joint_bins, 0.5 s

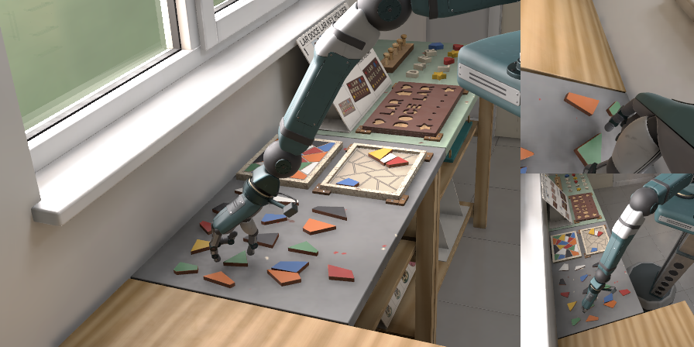R joints -71 86 65 -9 -16, 274 627 26, 18 -1 -98, 11 99 1, 36, tips 15 11 124, 15 82 126, 7 43 74. Torso joints 816. Base. Camera -1030 974 866, 85 -28 -44, -34 -94 -8

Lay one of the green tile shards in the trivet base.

128 133 123 128 127 96 128 128 128 128 128 128 128 128 128 128 128 128 128
